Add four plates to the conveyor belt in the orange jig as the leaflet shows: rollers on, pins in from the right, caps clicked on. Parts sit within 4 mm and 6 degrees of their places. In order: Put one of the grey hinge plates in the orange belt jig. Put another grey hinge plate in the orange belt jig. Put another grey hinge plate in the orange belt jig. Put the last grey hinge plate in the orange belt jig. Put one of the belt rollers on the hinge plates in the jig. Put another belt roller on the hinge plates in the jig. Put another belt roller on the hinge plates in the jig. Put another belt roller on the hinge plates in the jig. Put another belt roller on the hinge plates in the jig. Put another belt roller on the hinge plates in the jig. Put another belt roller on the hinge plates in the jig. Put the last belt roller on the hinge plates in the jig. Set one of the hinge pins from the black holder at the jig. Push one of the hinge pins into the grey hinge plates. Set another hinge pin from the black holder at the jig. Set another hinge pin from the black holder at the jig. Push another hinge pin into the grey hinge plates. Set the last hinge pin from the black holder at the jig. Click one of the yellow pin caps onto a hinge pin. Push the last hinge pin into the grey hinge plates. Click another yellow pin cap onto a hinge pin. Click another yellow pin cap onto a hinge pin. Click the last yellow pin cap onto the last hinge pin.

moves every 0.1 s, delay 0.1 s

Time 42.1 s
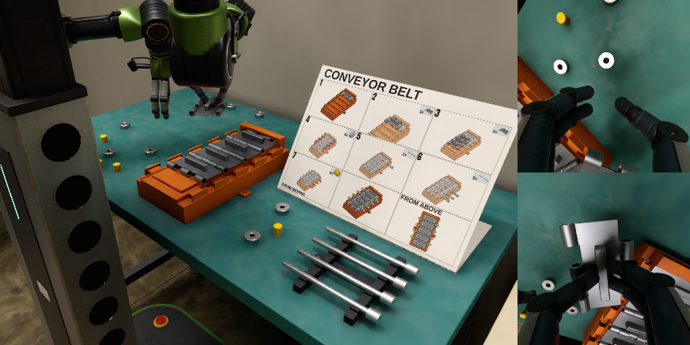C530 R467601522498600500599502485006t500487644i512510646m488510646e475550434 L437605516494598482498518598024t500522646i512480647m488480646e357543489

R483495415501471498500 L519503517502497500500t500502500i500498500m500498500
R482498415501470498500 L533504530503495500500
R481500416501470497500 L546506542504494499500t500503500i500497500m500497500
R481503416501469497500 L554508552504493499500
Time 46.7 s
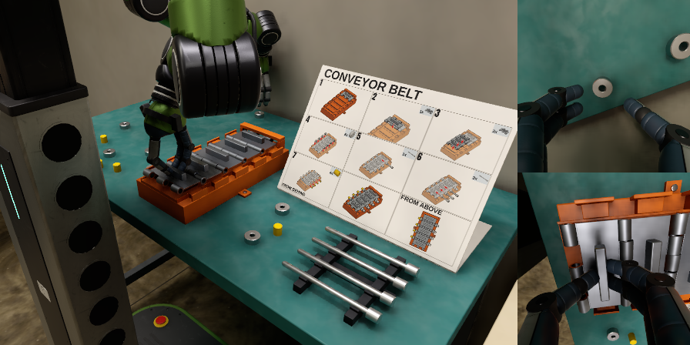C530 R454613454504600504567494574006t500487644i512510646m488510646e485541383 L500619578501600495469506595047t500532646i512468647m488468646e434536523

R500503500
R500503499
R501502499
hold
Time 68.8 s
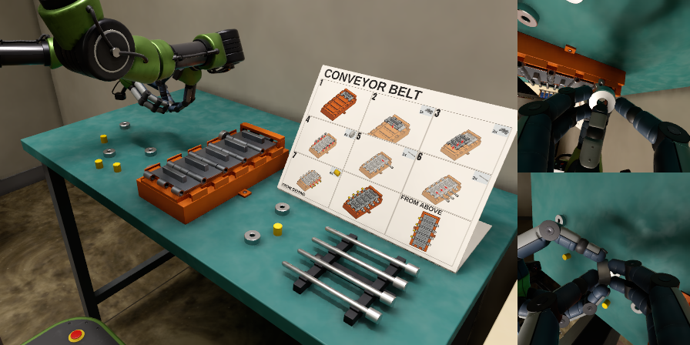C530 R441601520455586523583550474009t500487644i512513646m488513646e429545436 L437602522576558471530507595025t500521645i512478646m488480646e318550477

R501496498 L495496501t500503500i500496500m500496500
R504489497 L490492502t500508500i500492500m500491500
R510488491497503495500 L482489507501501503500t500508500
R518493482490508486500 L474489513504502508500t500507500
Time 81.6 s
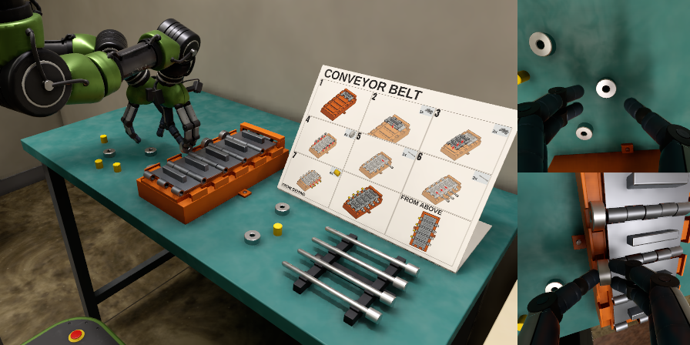C530 R455612484520596482572473436009t500488644i512514646m488514645e410550410 L426619511495600497583506555047t500533646i512469646m488468647e331550484

R498502500501501500500
R498501501502501501500
R498502500504500504500
R500502498506500506500
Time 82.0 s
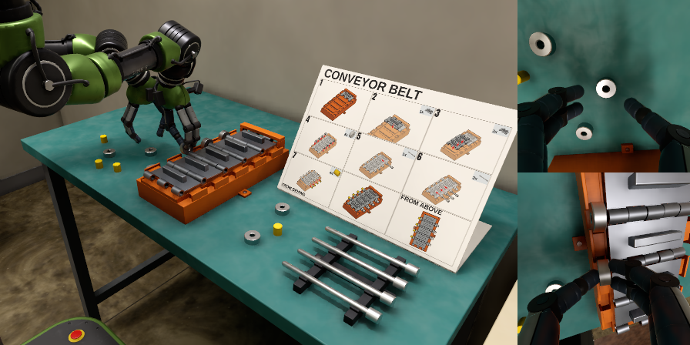C530 R455613484519597482571474435009t500488644i512514646m488514645e410550410 L426619511495600497583506555047t500533646i512469646m488468647e331550484

R502503497507500508500
R503504496507500508500
R502503497505500506500
R501501498503500504500
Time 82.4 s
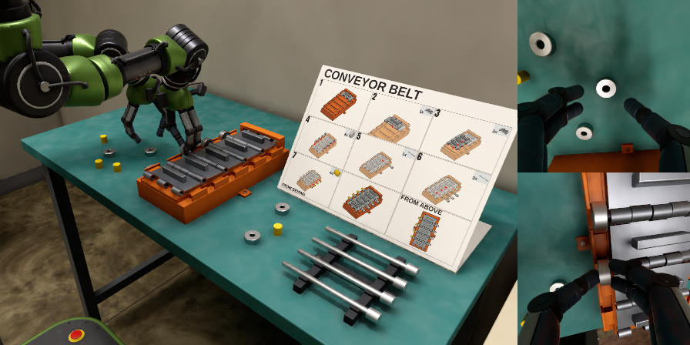C530 R455614484512599489573484434009t500488644i512514646m488514645e410550410 L426619511495600497583506555047t500533646i512469646m488468647e331550484

hold
hold
hold
Rt500508497i500492497m500493498 L499506500
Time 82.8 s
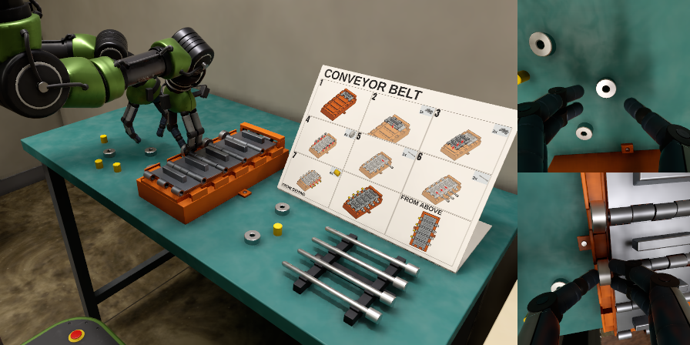C530 R455615484508599492573488433009t500488644i512514646m488514645e410550410 L426619511495600497583506555047t500533646i512469646m488468647e331550484

Rt500503499i500497499m500498499 L500512501501501500500
R499498500t500499500i500501500m500501500 L500520501
R499497500t500498500i500502500m500502500 L499524501
R499494500t500497500i500504500m500503500 L499522500
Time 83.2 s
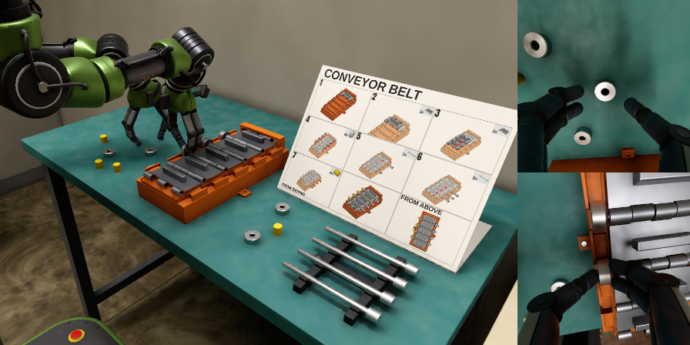C530 R455614484508599492573488433011t500487645i512514646m488515646e410550410 L426622512495600497584506555047t500533646i512469646m488468647e331550484

R499490499 L500517500500500500500
R499487499t500497500m500501500 L500512499
R499485499t500497500m500501500 L500508499t500496500i500503500m500504500
R499486500t500497501i500501500m500501501 L499506499t500488500i500511500m500512500
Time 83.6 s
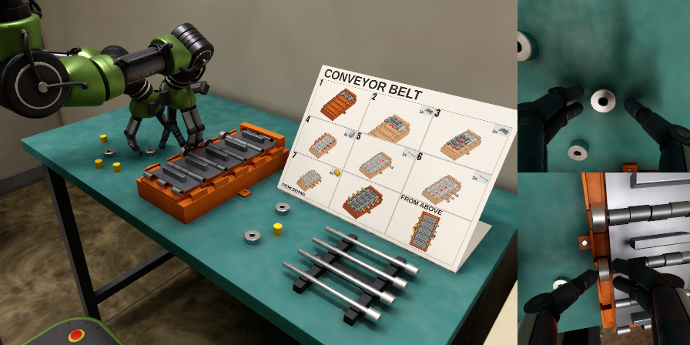C530 R455612484508599492573488433017t500484645i512518646m488517646e410550410 L426629512495600497584506554047t500533646i512469646m488468647e333550485

R499488500t500497501 L499503499t500488500m500512500
R499491500 L499502499t500498500i500500501m500501500
R499493499 Lt500495499i500503500m500504499
Lt500491497i500507498m500507498
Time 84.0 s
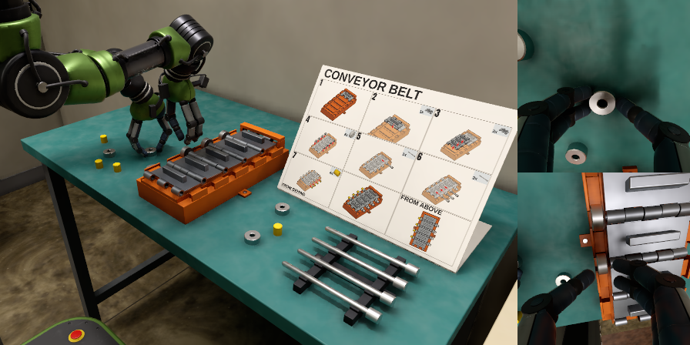C530 R455608484508599492573488433021t500481646i512519646m488519647e410550410 L426630512495600497584505554028t500523645i512477646m488478647e333550485

R499497499 Lt500485495i500513496m500513496
hold
Li500509497m500510497
hold
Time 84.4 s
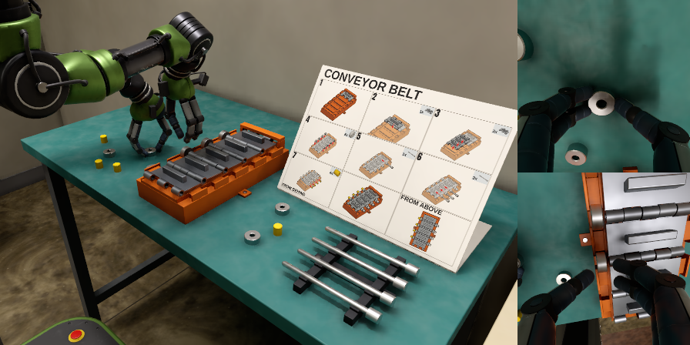C530 R455607484508599492573488433022t500480646i512519646m488519647e410550410 L426630512495600497584506554023t500520644i512479646m488480646e333550485

Li500509498
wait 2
L499492499
L499484499499500499500
L499475497495497495500
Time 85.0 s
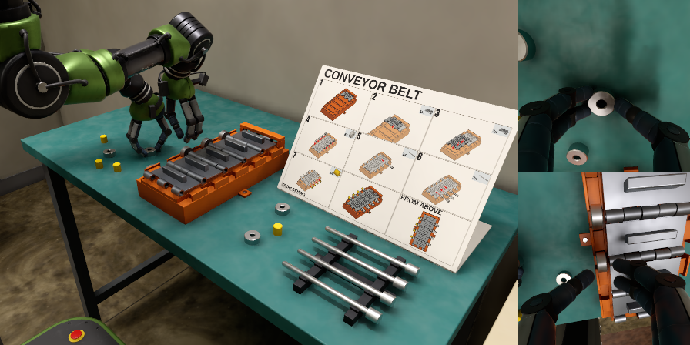C530 R455607484508599492573488433022t500480646i512519646m488519647e410550410 L426630511495600497584506554023t500520644i512479646m488479646e333550485

L497469492489494490500
L496465480479489483500
R498498499501500500500 L495462467471485476500
R493496499504500503500 L495462459466482472500
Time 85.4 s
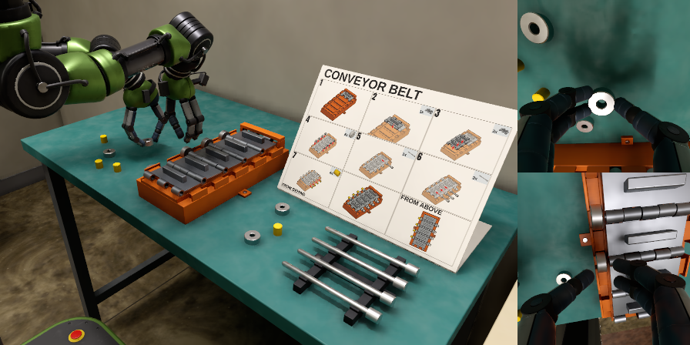C530 R455607484508599492573489433022t500480646i512519646m488519647e410550410 L426620507508598482580504560023t500520644i512479646m488479646e327550483

R486493497508500508500t500499500i500501500m500501500 L495464457465482472500
R472487494516499517500 L495469462469484476500
R459481491524499526500t500498500i500502500m500502500 L496476469475487481500
R450477490530499531500i500501500 L497483478482491487500
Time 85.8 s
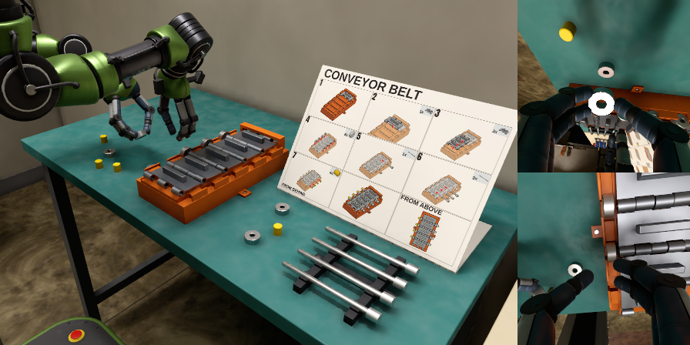C530 R449604483497600503574504433023t500479646i512520646m488519647e407550407 L425609494541579454568507573023t500520644i512479646m488479646e312549478

R449476491532499532500t500498500i500502500m500502500 L499488485488494491500
R459483495527500527500 L499492490492496494500
R471492499520500520500 L499495493494497495500
R481502503512500512500m500501500 L499497495
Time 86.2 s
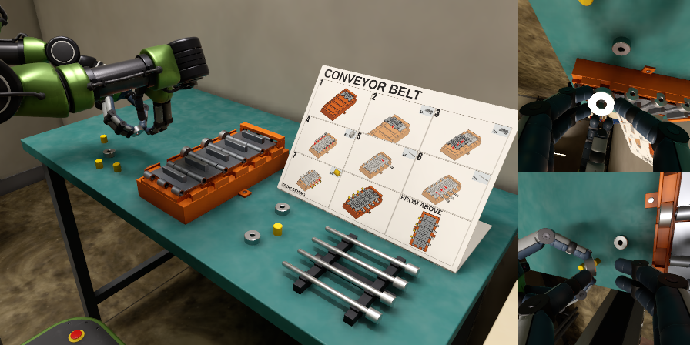C530 R434598481466588534566548442027t500477646i512521646m488521647e398549400 L425604489552567447564511576023t500520644i512479646m488479646e306548475

R487508505 L499498496497499498500
R491509504
R494508503
R496506502
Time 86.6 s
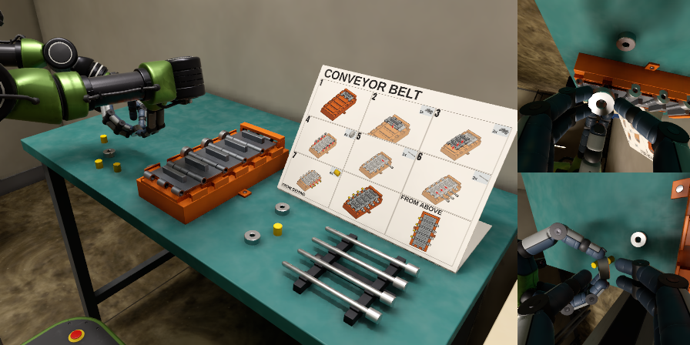C530 R429600483459582540562557446027t500477646i512522647m488522647e396549399 L425604488554564446563512577023t500520644i512479646m488479646e305547475

hold
R498502501
hold
hold
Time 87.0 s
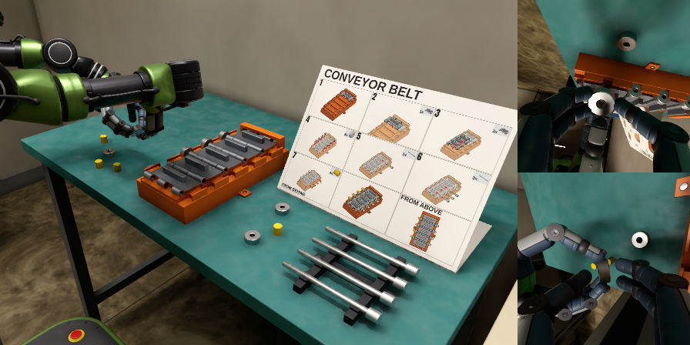C530 R429601484459582540562557446027t500477646i512522647m488522647e397549399 L425604487554564445563512577023t500520644i512479646m488479646e305547475

hold
R497503500
R495505500t500505500i500496500m500496500
R494505500i500490500m500489500
R496503500t500506500i500490500m500493500
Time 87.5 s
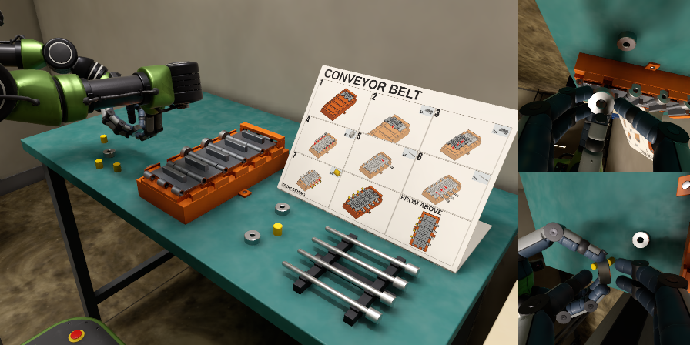C530 R428602484459582540562557446024t500479646i512520647m488520647e397549399 L425604487554564445563512577023t500520644i512479646m488479646e305547475

Rt500506500i500495500m500494500
R499501500t500506500i500499500m500499500
R499500500t500502499i500498499m500497499
Rt500505497i500494497m500494497
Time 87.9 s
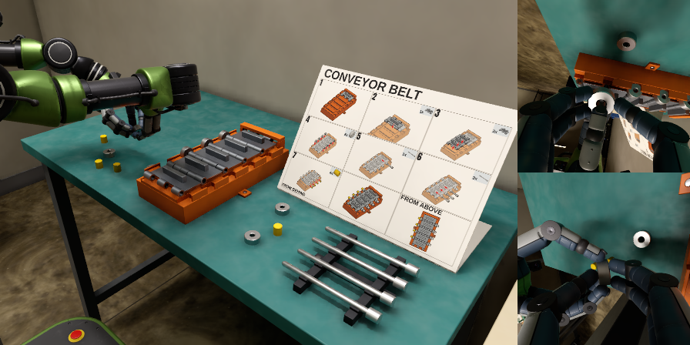C530 R427603484459582540562557446012t500485646i512514647m488515647e396549399 L425604487554564446563512577023t500520644i512479646m488479646e305547475

Rt500509495i500490496m500490496
Rt500511495i500489496m500489496
Rt500511495
hold
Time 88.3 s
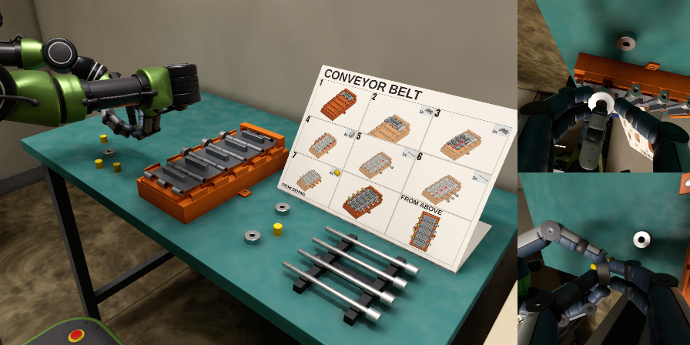C530 R427603484459582540562557446009t500487644i512513646m488513646e396549399 L425604487554564445563512577023t500520644i512479646m488479646e305547475

Lt500495499i500505499m500505499
Rt500510496 L500500500t500499500i500501500m500501500
Lt500502500i500498500m500499500
Lt500503500i500497500m500497500
R500496498 L497497502t500504500i500496500m500496500
R503491495 L493493506t500508500i500492500m500492500
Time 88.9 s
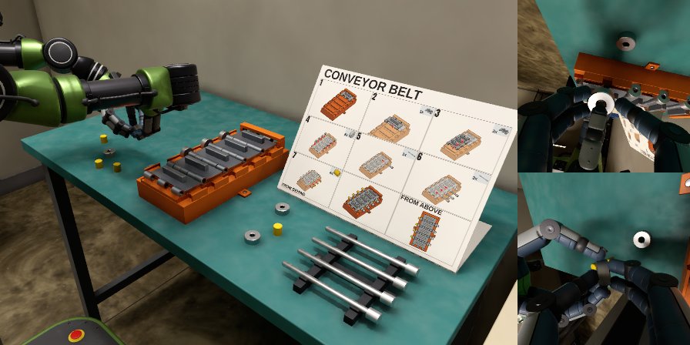C530 R427603484459582540562557446009t500487644i512513646m488513646e396549399 L425604488554564445563512577028t500522644i512477647m488477646e305547475

R507489492495500495500 L487490511503501502500t500508501m500491500
R513492489487500486500 L482490516509504505500m500492500
R518499486478500477500 L474497521517509512500t500504501m500497500
R525506482470501469500 L466510527527514521500m500501500
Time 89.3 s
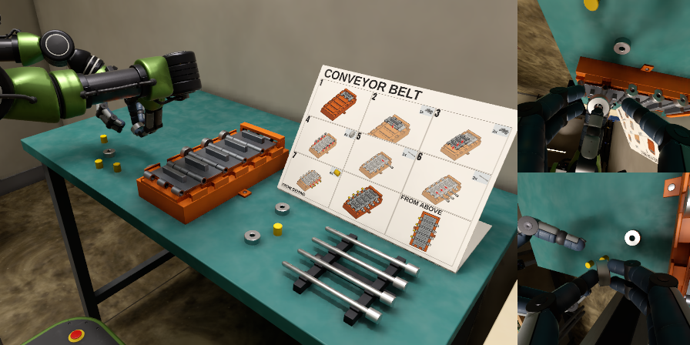C530 R430601482466588533567547442009t500487644i512513646m488513646e396549398 L421601492551569448565510576044t500530645i512470647m488468647e304547473

R528510481468501466500 L459521532535517527500t500502500i500499500m500501500
R529513481468501466500 L456529535538519531500
R525513484473501470500 L459530532536518529500
R518512488478501475500 L467525526531516525500
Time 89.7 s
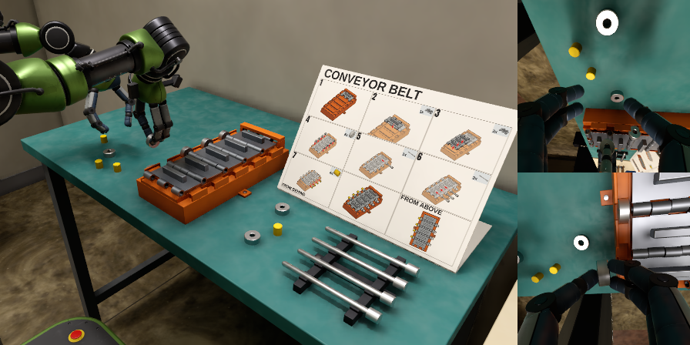C530 R440605475501600499575499433009t500487644i512513646m488513646e398549396 L407609502519594472576504565047t500532646i512469647m488469647e304547473

R511511492485501482500 L477520518523512519500i500499500
R505512496 L486516510515508512500
R502511498 L493513505508505507500
R501510499 L496512501
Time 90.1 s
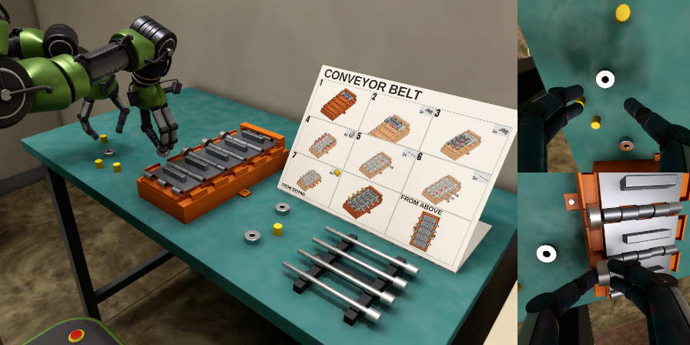C530 R444609472519597482571474435009t500487644i512513646m488513646e402549396 L399616509497600495583505555047t500533646i512468647m488469647e305547476

R500507499 L499509499
R500505500 L499507499
L499504499501500500500
hold
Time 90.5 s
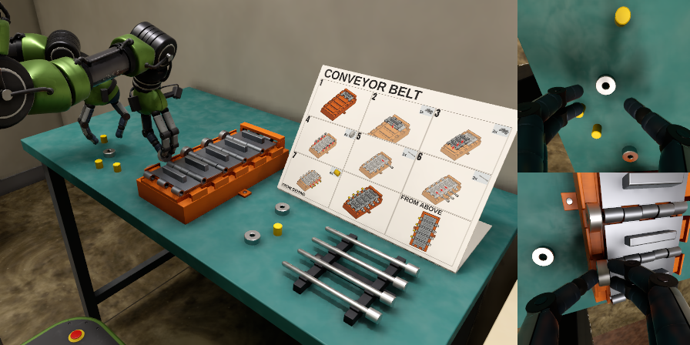C530 R444611472520596482571473435009t500487644i512513646m488513646e402549397 L399619509495600497584506554047t500533646i512468647m488469647e306548477

R499500499
hold
hold
R499500500
R499502500
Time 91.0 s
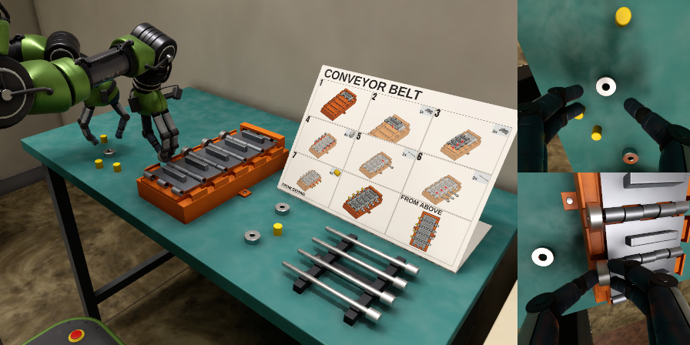C530 R444612472520596482571473435009t500487644i512513646m488513646e402549397 L399619509495600497584505554047t500533646i512468647m488469647e305548477

R499504500501500501500
R500505500
R499504500
R498502501501500501500
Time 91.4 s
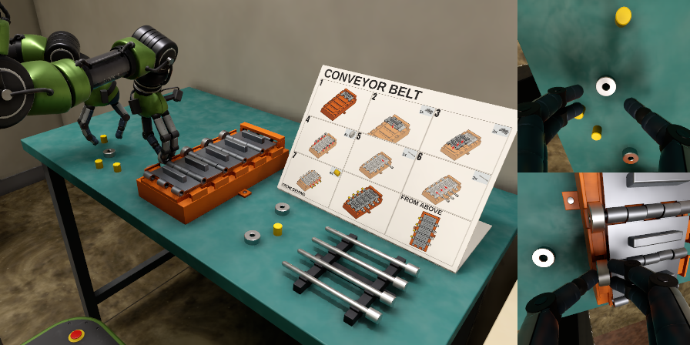C530 R444613472519597483571474435009t500487644i512513646m488513646e402549397 L399619509495600497584505554047t500533646i512468647m488469647e305548477

R498502500502500503500t500509497i500489496m500489496
R500502499505500506500
R501503498507500508500
R503504497508500509500
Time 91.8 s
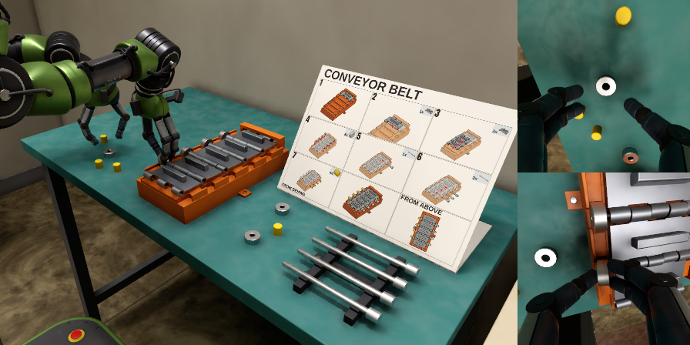C530 R444614472515598486572479434009t500486645i512512646m488512646e402549397 L399619509495600497584505554047t500533646i512468647m488469647e305548477

R502504497507500507500
hold
R500501499
Rt500511495i500491496m500491496
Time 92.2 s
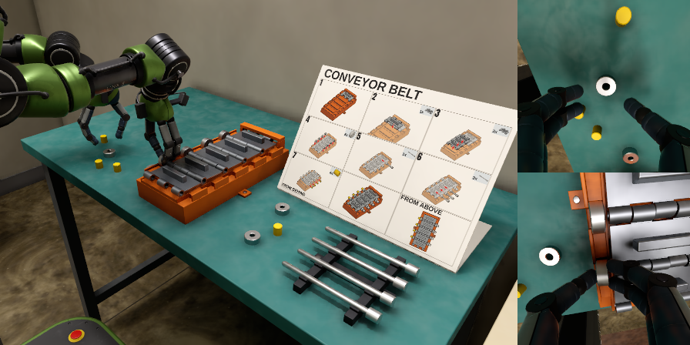C530 R445615472508599493573489433009t500485645i512512646m488511646e400549397 L399619509495600497584505554047t500533646i512468647m488469647e305548477

hold
hold
Rt500508497i500493498m500493498 L499506501
R499499500t500503499i500498499m500498499 L499512502
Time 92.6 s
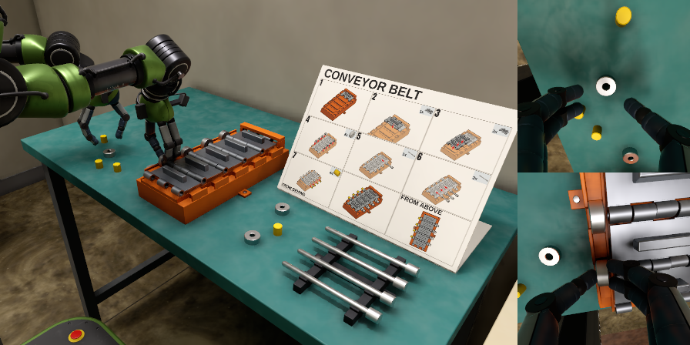C530 R445615471508599493573489433009t500486645i512512646m488512646e400549397 L399619509495600497584505554047t500533646i512468647m488469647e305548477

R499498500t500499500i500501500m500501500 L499519503
Rt500498500i500502500m500502500 L499523503
R500494499t500497500i500503500m500503500 L499522502500499500500
R500490499t500497500i500503500m500503500 L499518500
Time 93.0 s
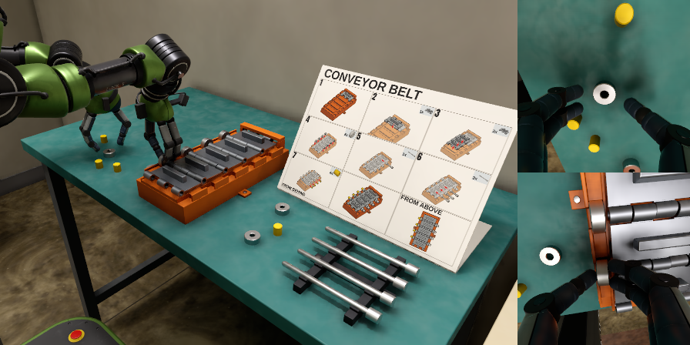C530 R445615472508599493573489433013t500484645i512514646m488514646e400549397 L399625510495600497584506554047t500533646i512468647m488469647e307548477

R499486499 L500512500
R499484499i500503500m500503500 L500508500t500496500i500504500m500504500
R499485499t500499500 L500506500t500488500i500512500m500512500
R499488499i500502500 Lt500488500i500512500
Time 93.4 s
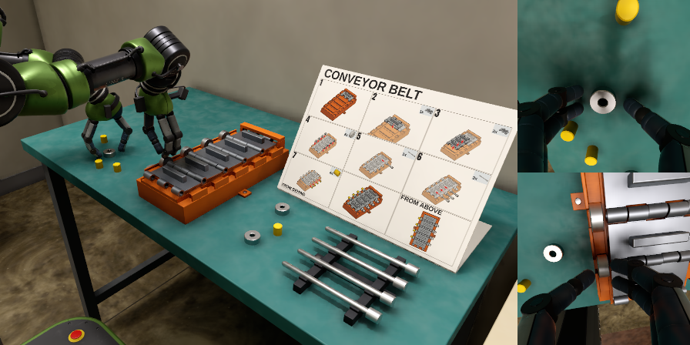C530 R445610472508599493573489433019t500481645i512517646m488517646e399549397 L399630510495600497583506555044t500531646i512470647m488470647e308548477

R499491499i500502500m500502500 Lt500498500i500501500m500501500
R499494500 L498502499t500494498i500505499m500505499
R499496500t500499500 Lt500490497i500508498m500508498
R500497500 Lt500485495i500513496m500512496
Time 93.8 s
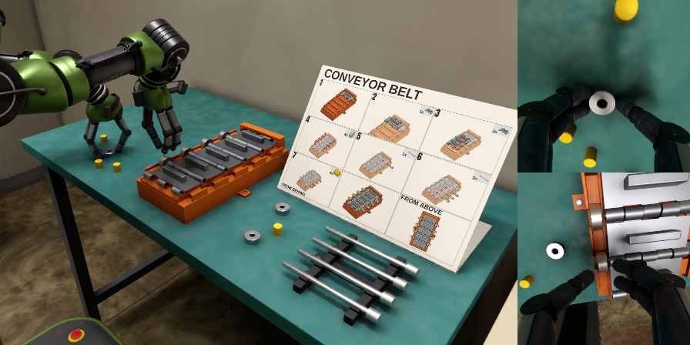C530 R445608471508599493573489433021t500481645i512519646m488519646e399549397 L399630510496600497583505555029t500523645i512476647m488477647e308548477

Li500510497m500510497
Li500510497m500510497
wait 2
L499491499
R499499501501499501500 L501482500499500499500
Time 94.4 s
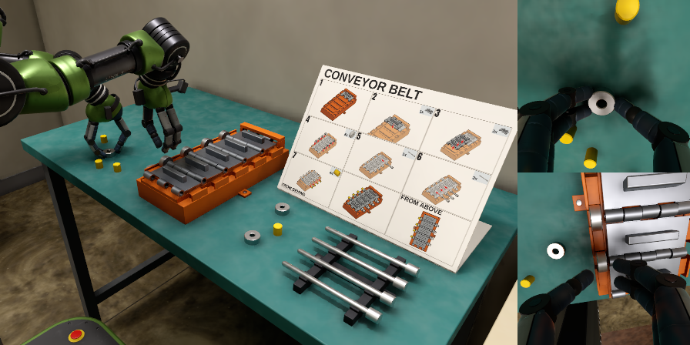C530 R445607472508599493573489433022t500480645i512519646m488519646e399549397 L399630510495600497583505555023t500520644i512479646m488480646e308548477

R499498507505498503500 L509472502499496493500
R500496516511496507500 L519466505499491486500
R500494532521492513500 L537464510498485477500
R501493548531487519500t500499500i500501500m500501500 L554464516498481470500
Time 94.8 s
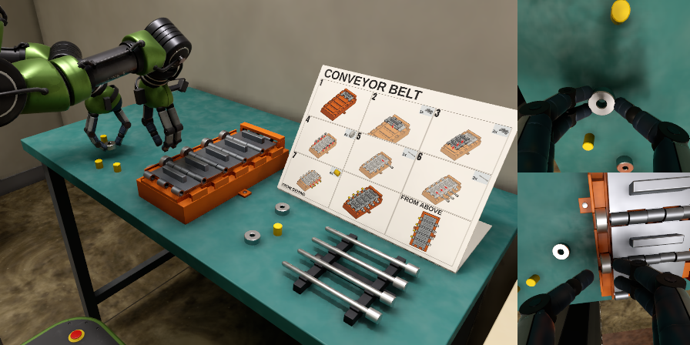C530 R444607474505600498575495434022t500480645i512519646m488519646e400549398 L401623511502600496582501558023t500520644i512479646m488480646e306548476

R501491560539484523500 L564465520496481466500
R502489567544483526500t500498500i500502500m500502500 L565466520495482466500
R502487567547484527500 L556470518495486470500
R501488563546485526500t500498500i500502500 L544476514496489476500
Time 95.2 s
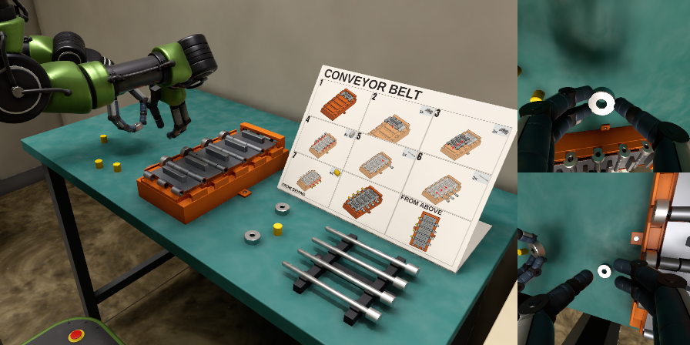C530 R444605492479592534581535453024t500479645i512520646m488520646e407550407 L420612516536593496564478574023t500520644i512479646m488480646e310549477

R499491551539489522500 L531483510497493483500
R497496539530492517500 L520488507497495488500
R493502526518496510500 L513492505498497492500
R491505518509498505500 L507494503499498495500
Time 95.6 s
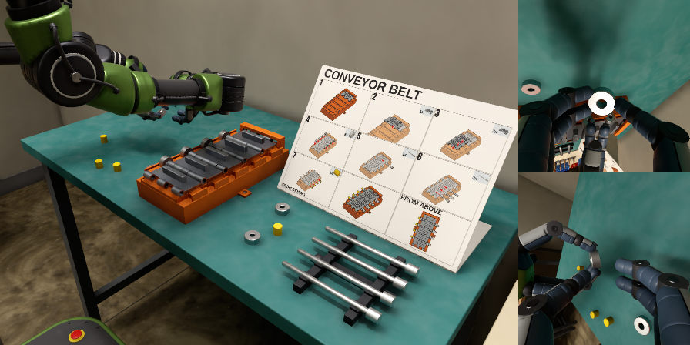C530 R444601511452560564571569489028t500477645i512522646m488521646e422549421 L434606520556583497550469581023t500520644i512479646m488480646e314549478

R491506512 L504496502500499496500
R493506508 L502497501500499497500
R495504505
R497503503
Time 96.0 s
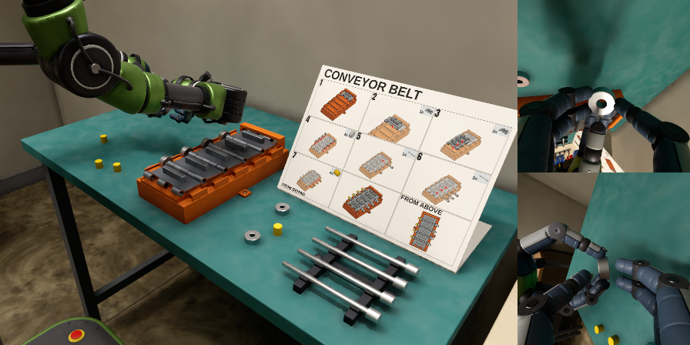C530 R441603517448552567568573496028t500477645i512522646m488521646e426548425 L436604521561579497547467582023t500520644i512479646m488480646e315549479

hold
hold
hold
hold
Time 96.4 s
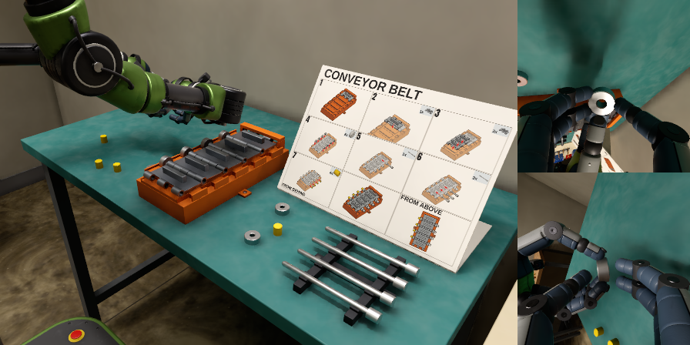C530 R441604518448553567568573496028t500477645i512522646m488521646e426547426 L436604522561579497546467582023t500520644i512479646m488480646e315549479

R498500501
R496501503t500503500i500496500m500497500
R496501503t500511500i500489500m500490500
R497501502t500503500i500498500m500498500
Rt500501500i500498500m500499500
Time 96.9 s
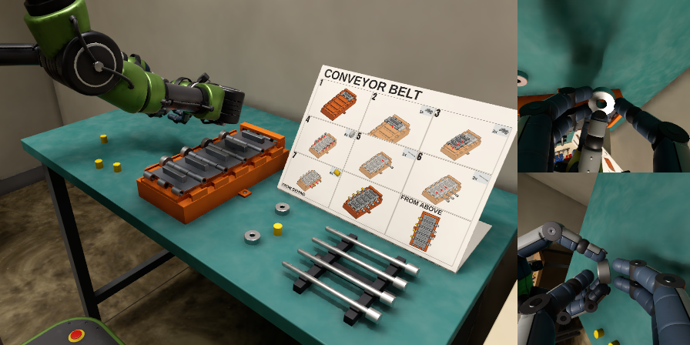C530 R440604518448553567568573496017t500482645i512516647m488516646e427547426 L436604521561579497546467582023t500520644i512479646m488480646e315549479

Rt500504500i500496500m500496500
Rt500504500i500495500m500496500
Rt500504500
Rt500501499i500499499m500499499
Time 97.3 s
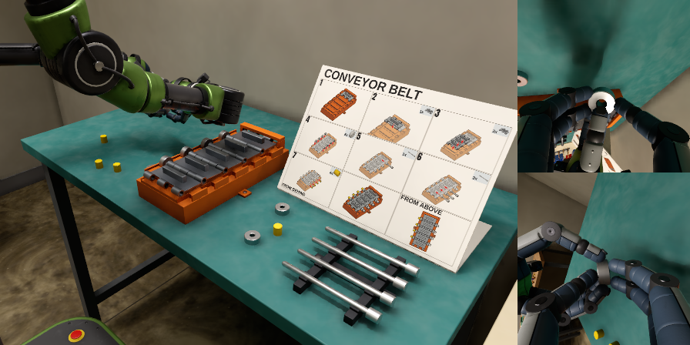C530 R440605519448553567568573496012t500485646i512514647m488514646e427547427 L436604521561579497546467582023t500520644i512479646m488480646e315549479

Rt500506497i500495498m500496498
Rt500511495i500491496m500492497
Rt500512495i500490496m500491497
Rm500491497 Lt500494499i500505499m500505499
Lt500501500i500501500m500501500
Lt500502500i500499500m500499500
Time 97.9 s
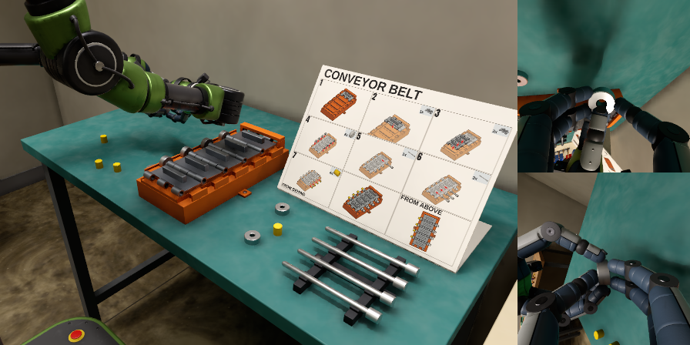C530 R440605519448553567568573496009t500487644i512513646m488513646e427547427 L436604521561579497546467582023t500520644i512479646m488480646e315549479

Lt500503500i500497500m500497500
L497498500t500503500i500496500m500496500
L495495500t500508500i500492500m500491500
R501497497 L492491499t500508501i500493500
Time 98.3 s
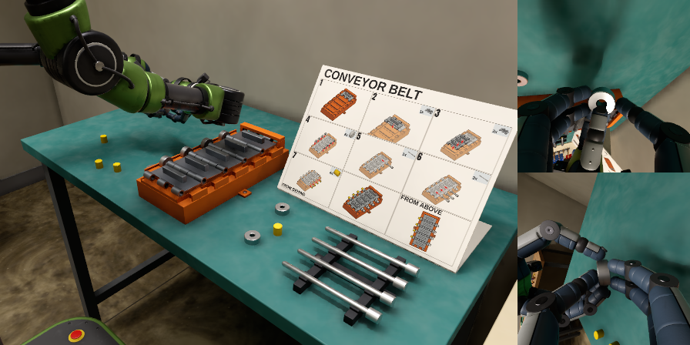C530 R440605519448553567568573496009t500487644i512513646m488513646e427547427 L436604522561579497546467582029t500523645i512476647m488477646e315549478

R505493492501500499500 L490488499
R511490488504497492500 L490488499
R516491486509492480500 L492489500t500502500
R522494486514487467500 L494492499
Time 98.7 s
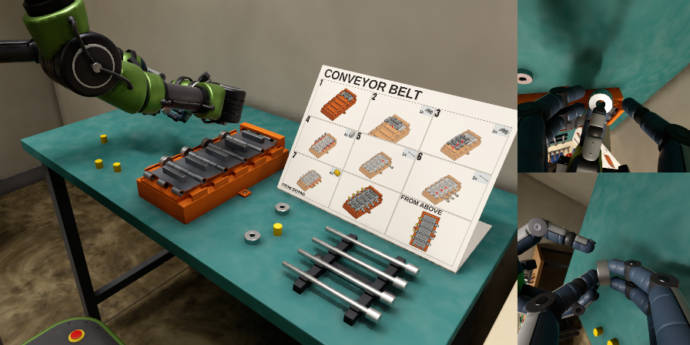C530 R441603517449553568570571497009t500487644i512513646m488513646e426548425 L433601522561579497546467582044t500531645i512470647m488470646e312549477

R528498486517484458500 L496495499
R533500486518481453500 L497497499
R536501486518480451500 L497497499
R539501485518477451500
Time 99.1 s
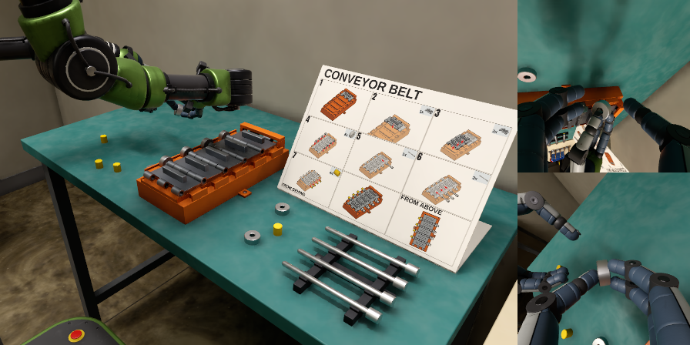C530 R450603512462560570591536519009t500487644i512513646m488513646e425548423 L432599522561579497546467582045t500532645i512470647m488469646e311549477

R541501484517474452500
R544499481515470454500
R546498479512466455500
R548497476509462458500
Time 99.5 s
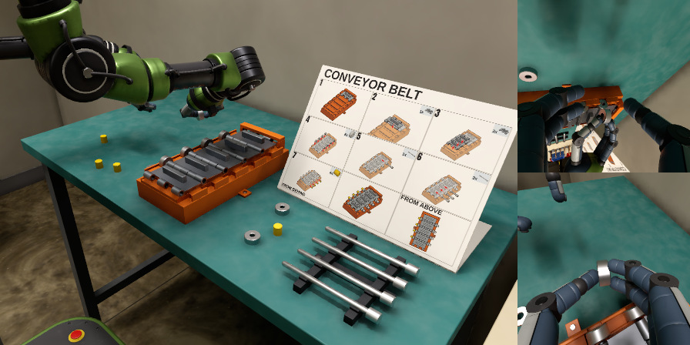C530 R464603508476562574586479546009t500487644i512513646m488513646e426548422 L431599521561579497546467582045t500532645i512470647m488469646e310549476

R549497474504459461500
R550496472500456464500
R550496470495454466500
R548497469492453468500
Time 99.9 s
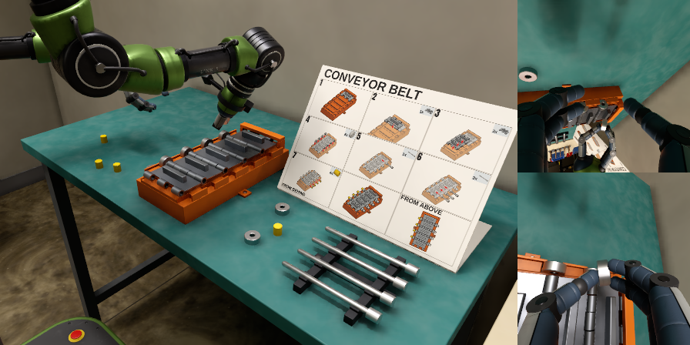C530 R480603500473568568541444572009t500487644i512513646m488513646e431547425 L432599521561579497546467582045t500532645i512470647m488469646e310549476

R546499469489452470500
R542502471488452471500
R537507474487453472500
R530510479488457474500
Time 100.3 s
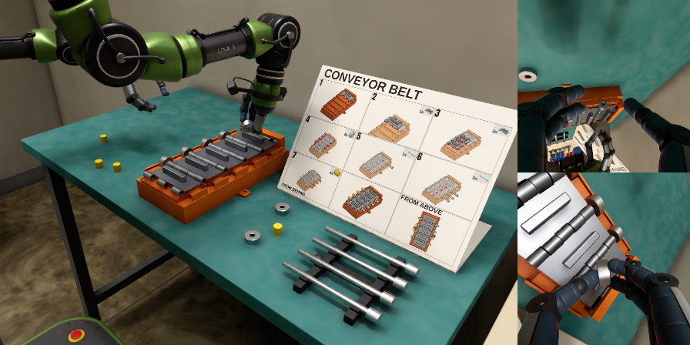C530 R496603489469584545479448583009t500487644i512513646m488513646e438544429 L432599521561579497546467582045t500532645i512470647m488469646e310549476

R521511485489464479500
R512512491492474484500
R506512496495484490500
R502512499
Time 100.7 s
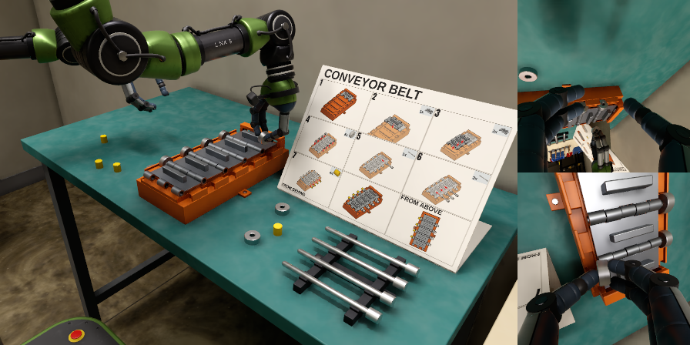C530 R504607483477595522435468569009t500487644i512513646m488513646e437544430 L432599521561579497546467582045t500532645i512470647m488469646e310549476

R500510500499496497500
R499508500
R499505499
R499503499
